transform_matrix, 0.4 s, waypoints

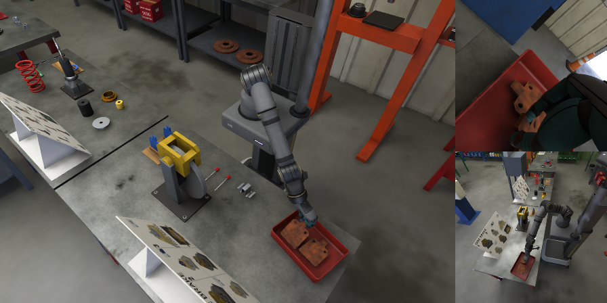R 348 448 66, 0 0 -100, 22 98 0, 8, tips 13 25 104, 13 53 105, 6 38 53. Base. Camera 904 569 987, -51 -44 -74, -65 76 0
matrix: -0.975 0.220 0.000 0.348 0.220 0.975 -0.001 0.448 -0.001 -0.001 -1.000 0.066; gripper: 0.008; thumb: 0.013 0.025 0.104; index: 0.013 0.053 0.105; middle: 0.006 0.038 0.053
base: 0.000 0.000 0.000

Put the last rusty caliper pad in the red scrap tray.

matrix: -0.975 0.220 -0.001 0.324 0.220 0.975 -0.002 0.453 0.001 -0.002 -1.000 0.025; gripper: 0.000; thumb: 0.017 0.056 0.089; index: 0.019 0.023 0.089
